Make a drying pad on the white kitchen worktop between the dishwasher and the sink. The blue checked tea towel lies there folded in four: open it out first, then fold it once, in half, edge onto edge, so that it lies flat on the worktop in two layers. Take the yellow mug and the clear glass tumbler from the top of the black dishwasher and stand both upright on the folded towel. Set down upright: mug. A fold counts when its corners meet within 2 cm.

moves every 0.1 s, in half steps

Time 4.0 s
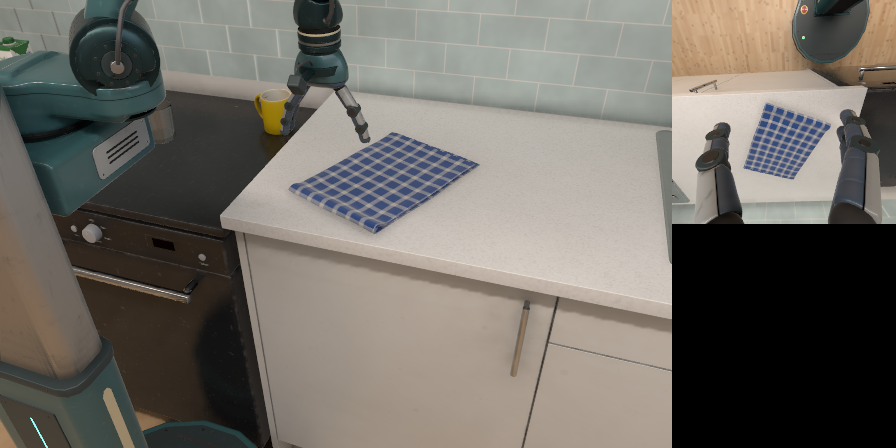C536 R491601460500600500407500536106t500437622i510562623m490562623e451505445

R498500501
R503498514500510500500
R512498532500524500500
R517498545500534500500
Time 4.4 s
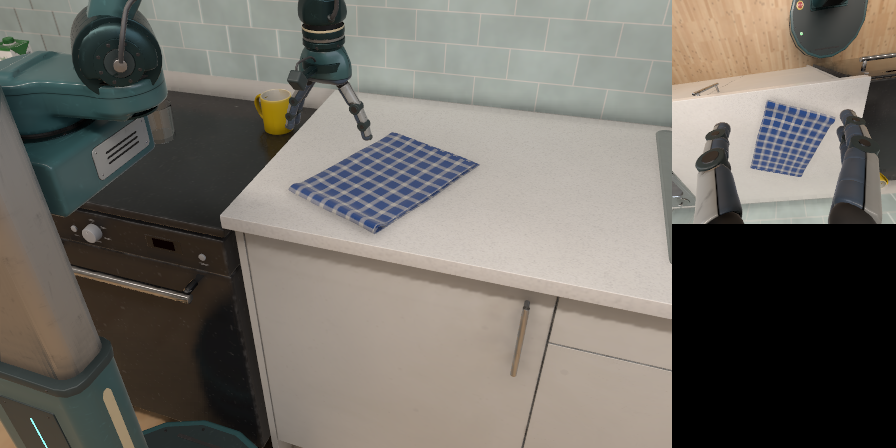C536 R493601464500600500411500546106t500437622i510562623m490562623e452506447

R521498548500538500500
R521498548500538500500
R519498549500538500500
R518498547499538498500
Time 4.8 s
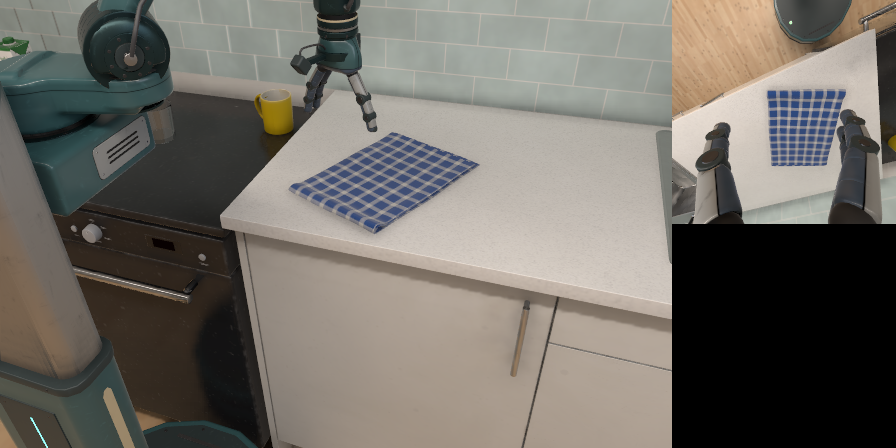C536 R497601474499600500428500569106t500437622i510562623m490562623e456508454

R520498546499538498500
R520498546502538499500
R518498547502538499500
R520498546500536500500
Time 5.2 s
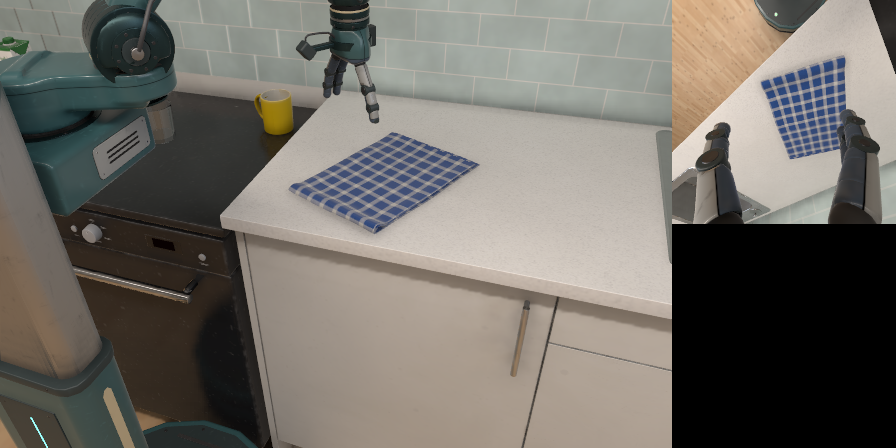C536 R502600484500600500450500587106t500437622i510562623m490562623e459511461

R520498546500536500500
R520498546499538498500
R518498547501538497500
R517496545502538499500
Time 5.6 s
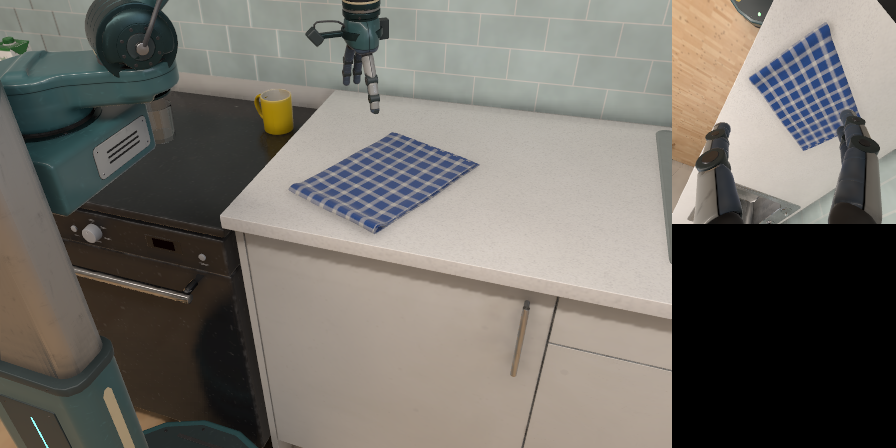C536 R506600493500600500472500596106t500437622i510562623m490562623e463514469

R517496545500538500500
R520498546500536500500
R520498546499536498500
R519498544501538497500
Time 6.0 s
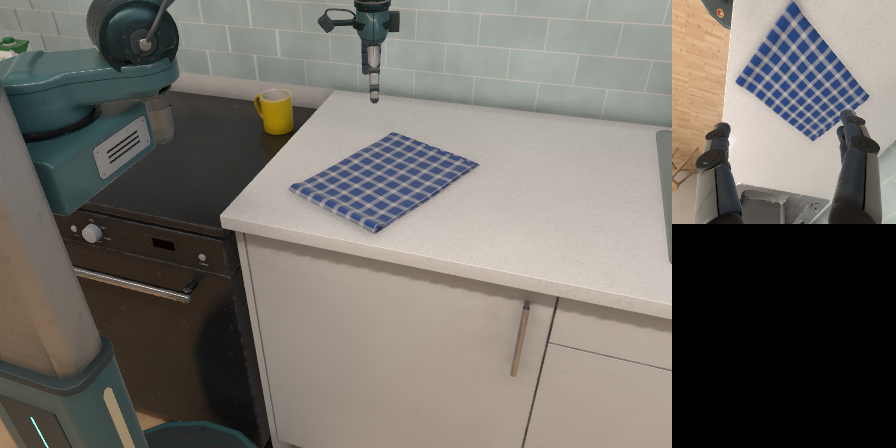C536 R512600504500600500503500600106t500437622i510562623m490562623e466519476

R517498545502538499500
R517496545502538499500
R519496544500536500500
R518498542499536498500
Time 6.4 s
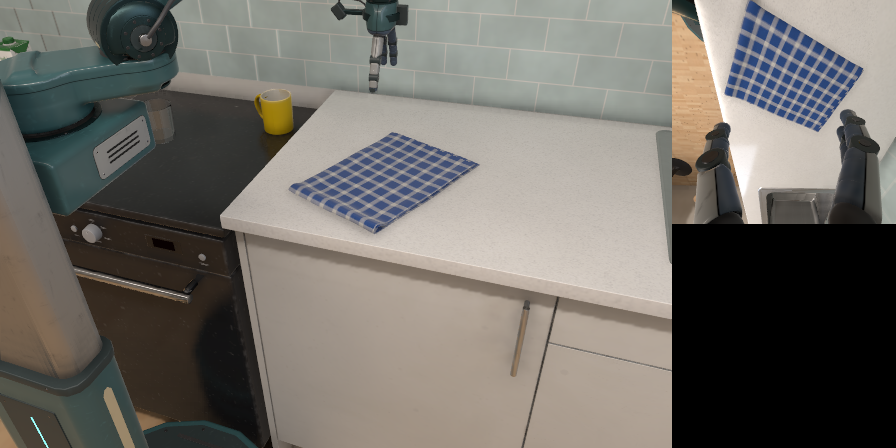C536 R516600514500600500531500595106t500437622i510562623m490562623e469525483

R518498540499534498500
R511498530502524499500
R503498514502512499500
hold
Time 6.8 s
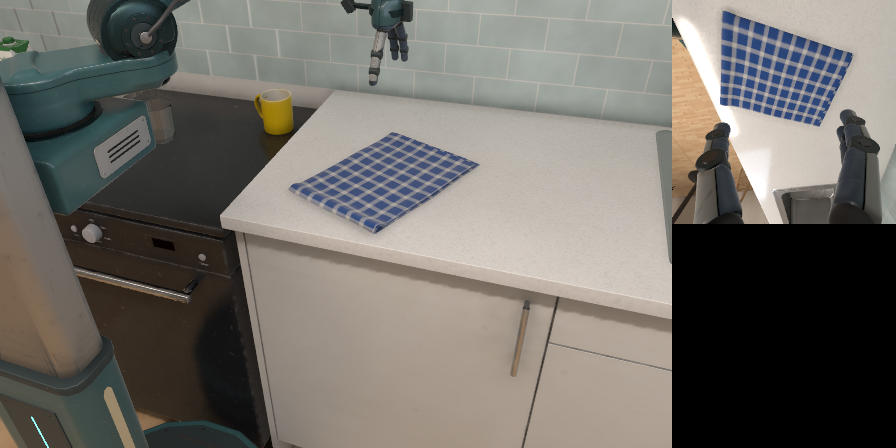C536 R519600519500600501545500589106t500437622i510562623m490562623e471531488

hold
R497498497
hold
hold
R495496498
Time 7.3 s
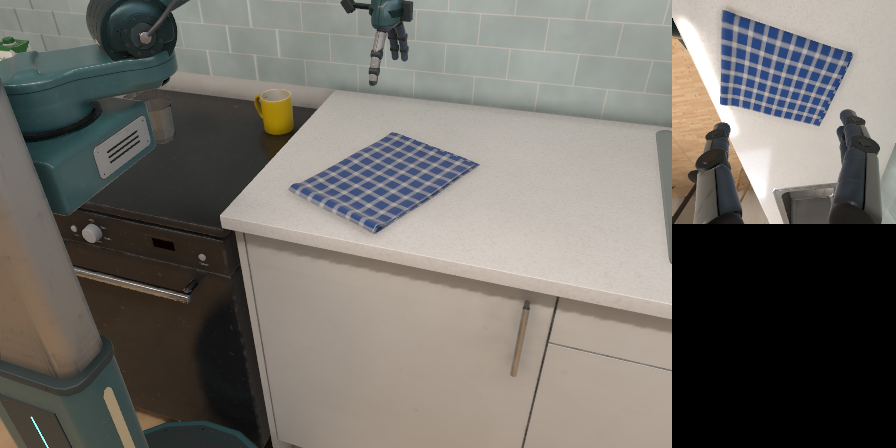C536 R519600519500600501545499589106t500437622i510562623m490562623e470531488

hold
R495498498
hold
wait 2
R497504499e502510499
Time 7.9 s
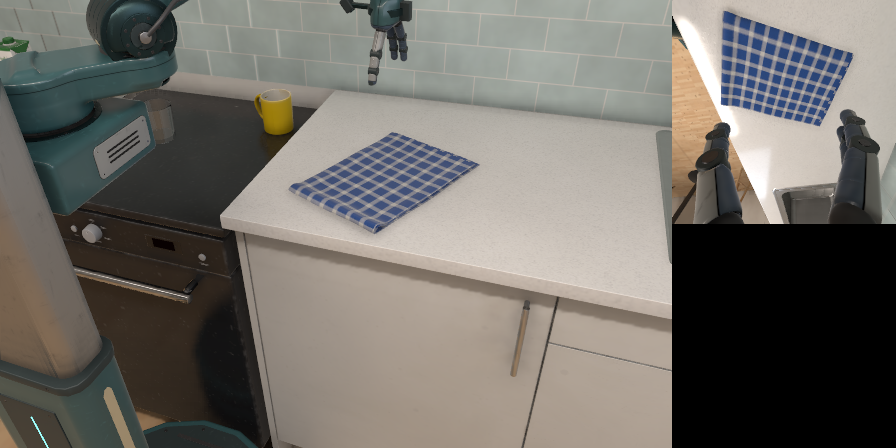C536 R518599519500600501545499589106t500437622i510562623m490562623e470531488

R497516499e502520499
R497526497e500530500
R497536497e500540500
R497546499e500548500
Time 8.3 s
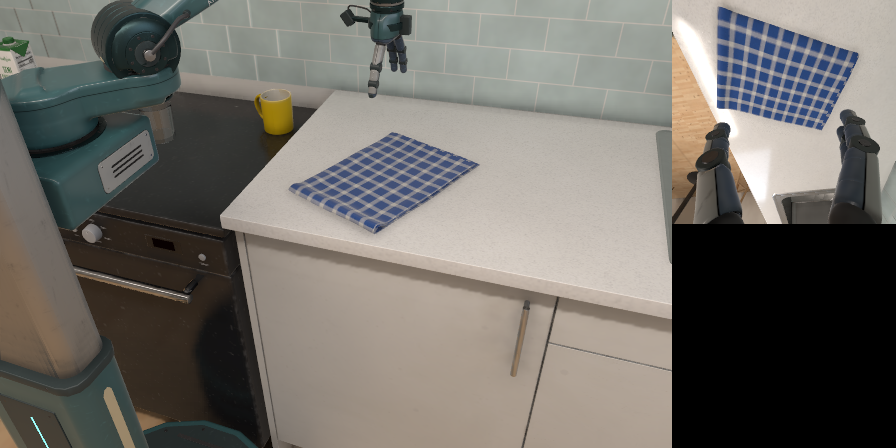C536 R518607519500600501545499589106t500437622i510562623m490562623e470537488

R497554499e503550501
R497552499e503546501
R497542499e501542502
R497536497e500540500
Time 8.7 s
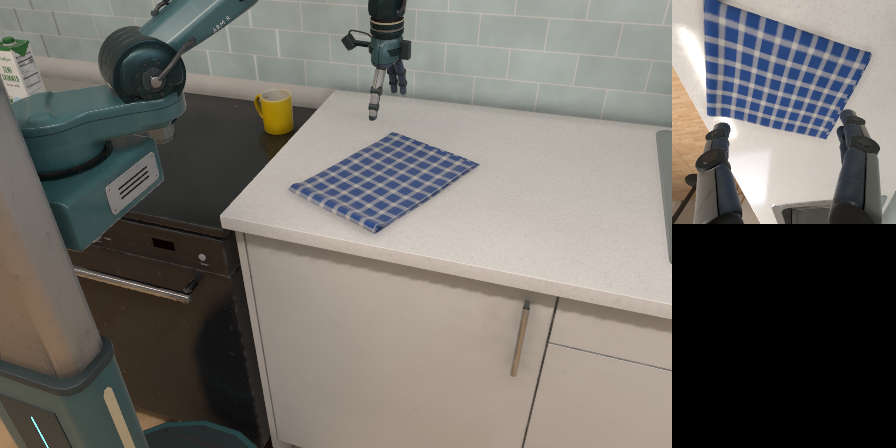C536 R518617519500600501545499589106t500437622i510562623m490562623e471546488

R495538498e500542500
R496542500e500544500
R497538499e501544502
R497538499e501544502
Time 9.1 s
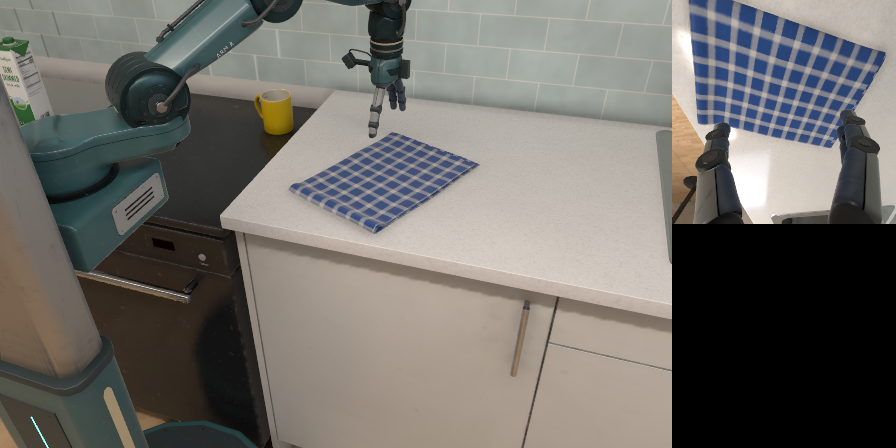C536 R518626519500600501545499589106t500437622i510562623m490562623e471555488

R497544499e501546502
R497544499e501546502
R497542499e500544500
R497538499e500542500
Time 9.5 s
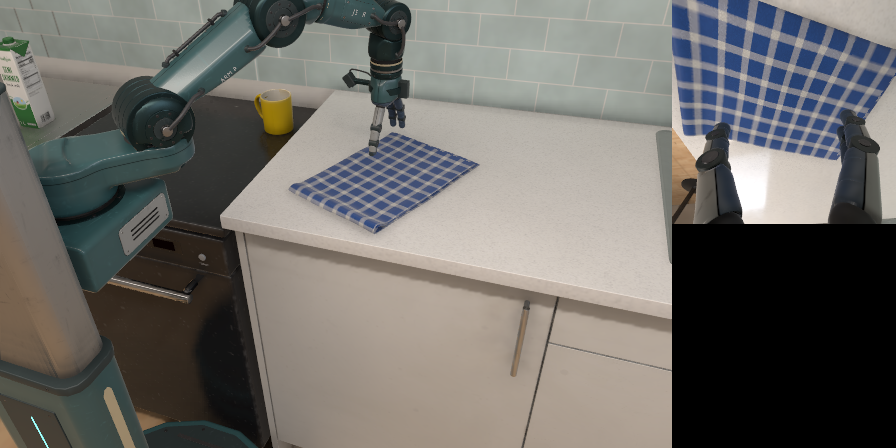C536 R518636519500600501545499589106t500437622i510562623m490562623e471565488

R497538497e500542500
R497540499e500544500
R497540499e501544502
R497536499e500542500
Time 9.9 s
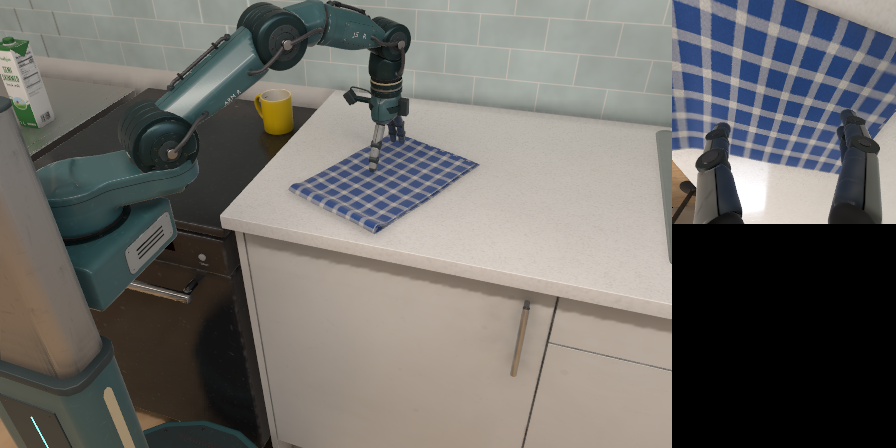C536 R518645519500600501545499589106t500437622i510562623m490562623e471574488

R497526499e498538501
R497514499e498526501
hold
hold
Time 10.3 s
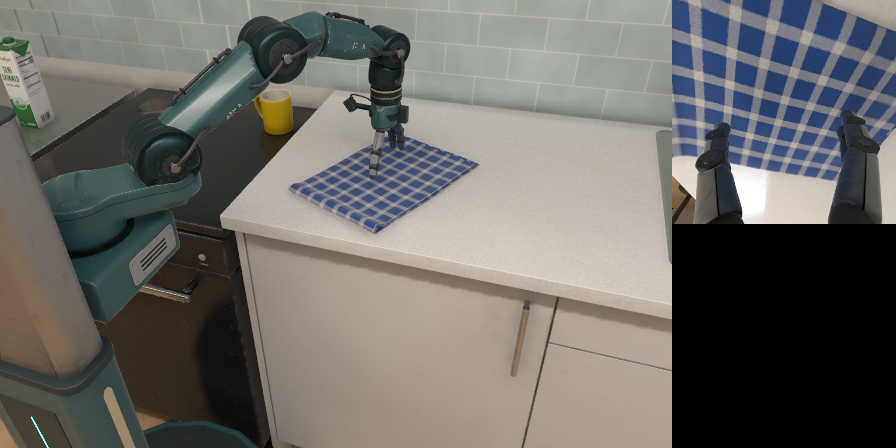C536 R518647519500600501545499589106t500437622i510562623m490562623e470579488

hold
hold
hold
R497502499
R497506499
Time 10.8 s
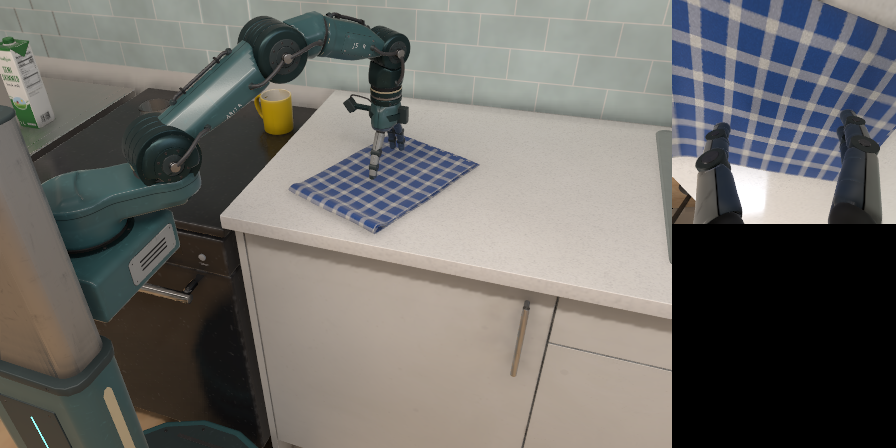C536 R518648519500600501545499589106t500437622i510562623m490562623e470579488

R497508499
R497508499
R497508499
R497508497
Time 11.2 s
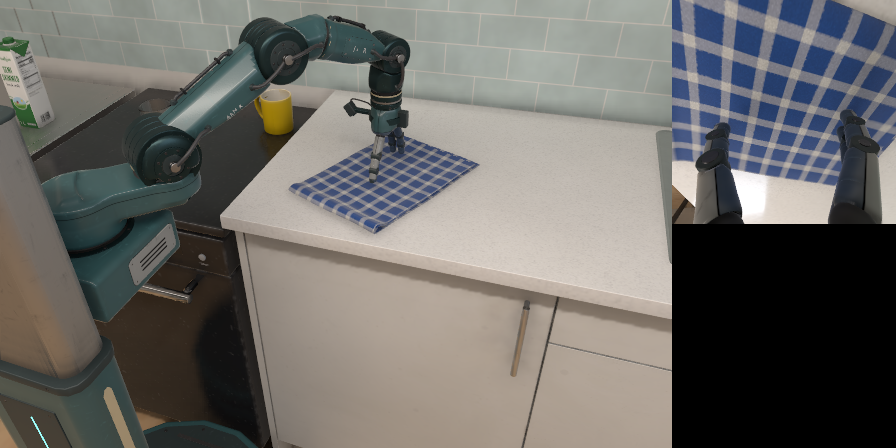C536 R518650519500600501545499589106t500437622i510562623m490562623e471580488

R497508497
R497508499
R498506501
R497504499
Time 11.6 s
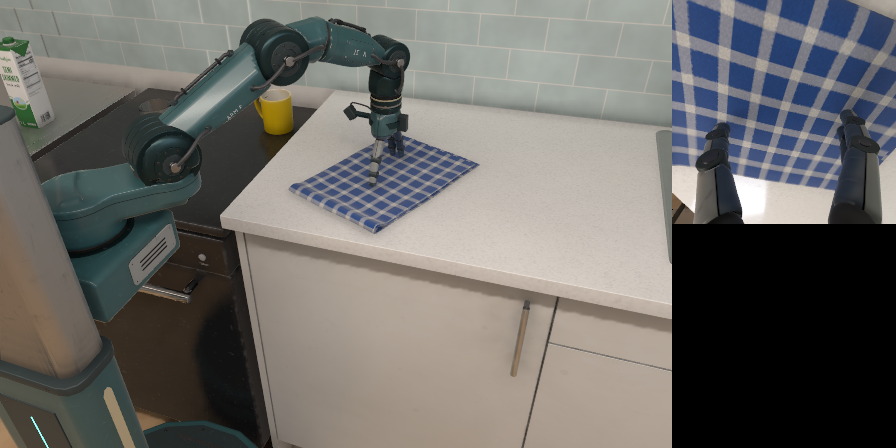C536 R518652519500600501545499589106t500437622i510562623m490562623e471580488

R497504499
R497504499
R497504499
R497506499
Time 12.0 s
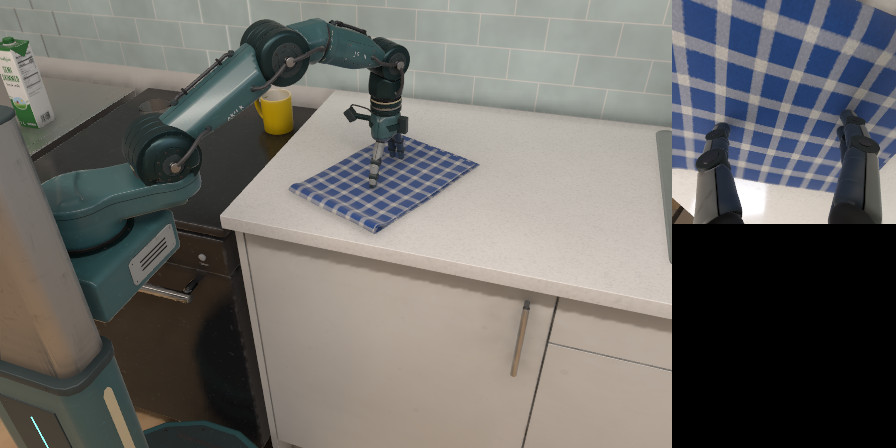C536 R518653519500600501545499589106t500437622i510562623m490562623e471581488

R497506499
R497504499
R497504499
R497504499
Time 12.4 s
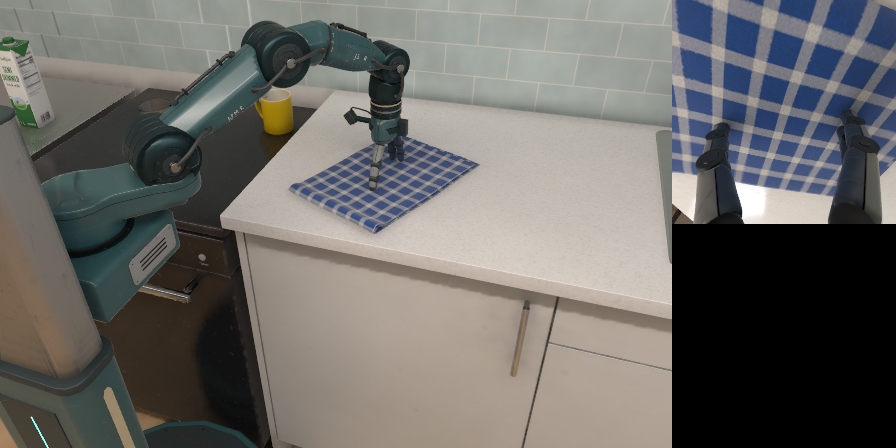C536 R518654519500600501545499589106t500437622i510562623m490562623e471581489

R497504499
R497504499
R497506499
R497506499
R497498499
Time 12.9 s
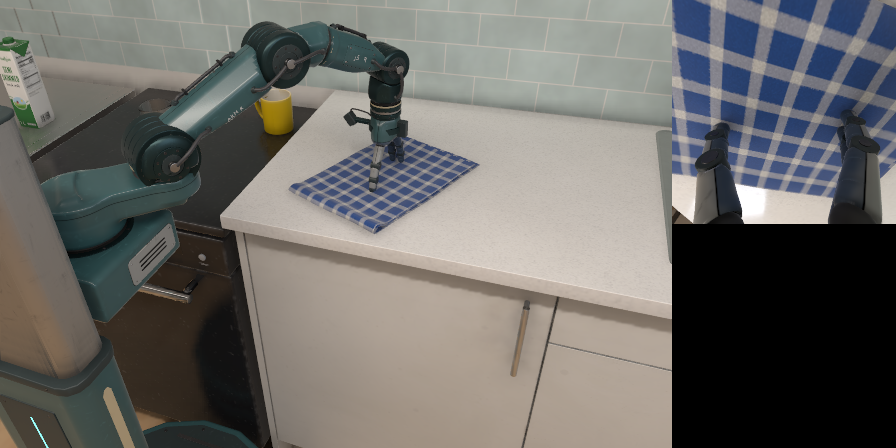C536 R518655519500600501545499589106t500436622i510563623m490563623e471582489

hold
hold
hold
hold
hold
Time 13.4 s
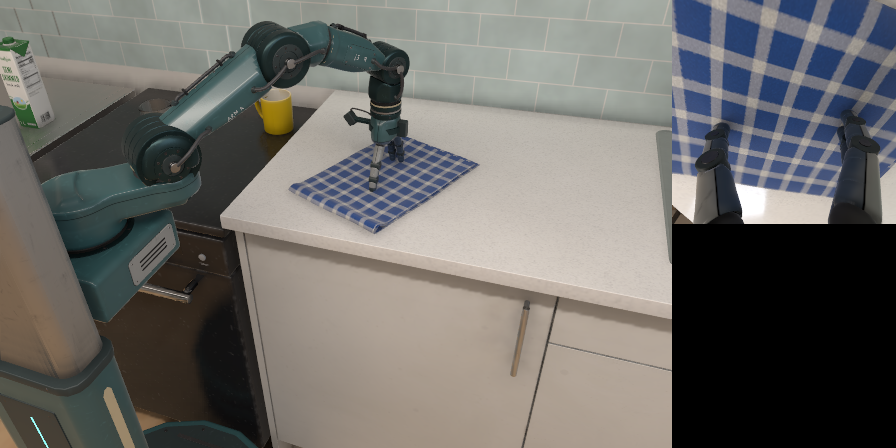C536 R518655519500600501545499589106t500436622i510563623m490563623e471582489

R498500501500486500500
R497502503500472500500
R496502506500466500500
R497502508500466500500
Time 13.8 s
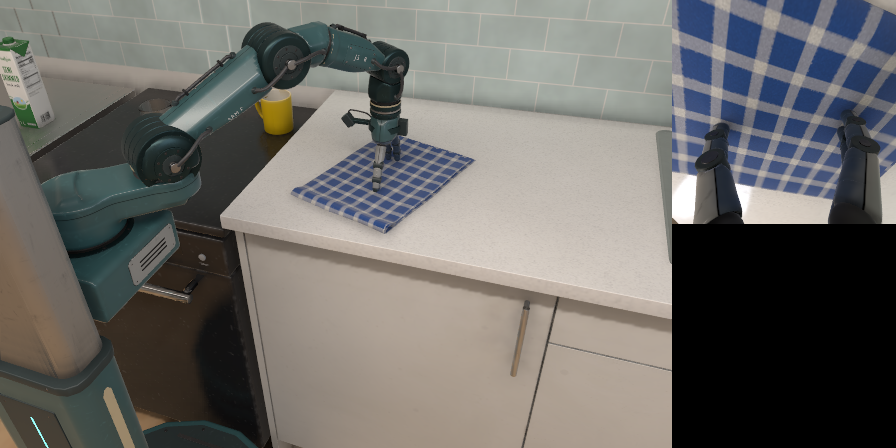C536 R518655520500600500530500595106t500436622i510563623m490563623e471582489

R495502510500466500500
R495502510500466500500t500501501
R494502513500466500500
R494502513500466500500t500502501
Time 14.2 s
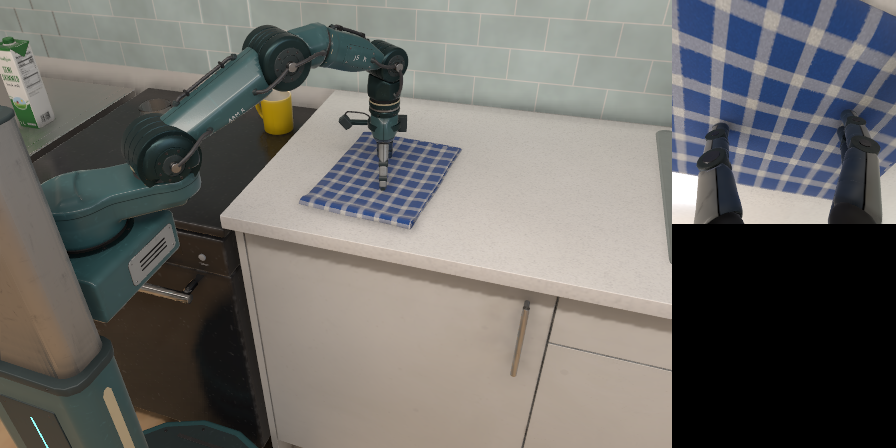C536 R517655522500600500507500600106t500435622i510563623m490563623e471584490

R493502516502466499500
R494502517502466499500
R494502517500466500500t500503501
R494502517500466500500t500503501
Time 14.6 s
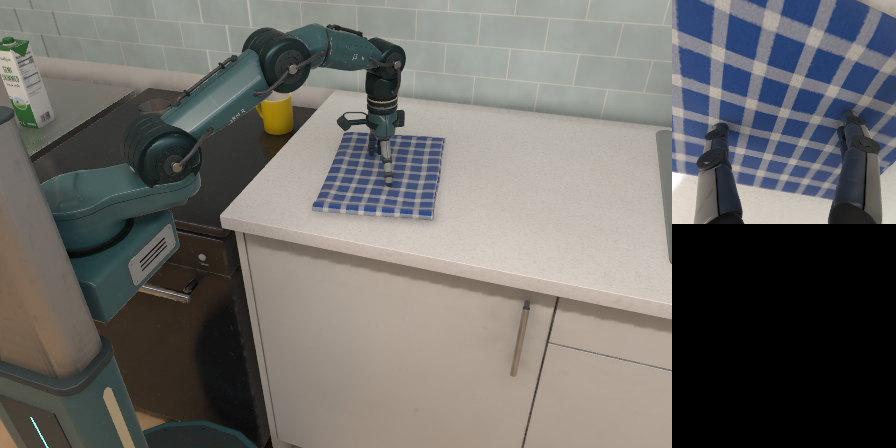C536 R517655525500600501482499598106t500435622i510563623m490563623e471585492

R493502520500466500500t500503501
R493502520500466500500
R493502520502466499500t500503501
R493502522503466497500
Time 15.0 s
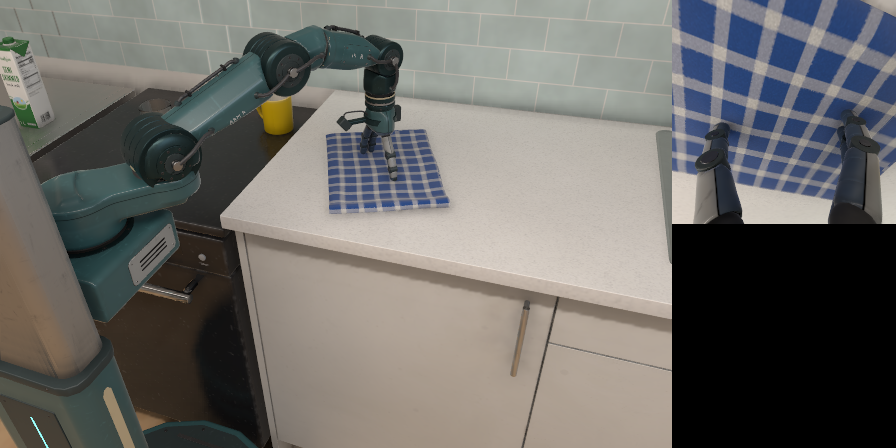C536 R516655529500600501459499591106t500436622i510563623m490563623e471588494

R492502523503466497500
R492502523503466497500
R492502524503466497500
R492502524505466496500
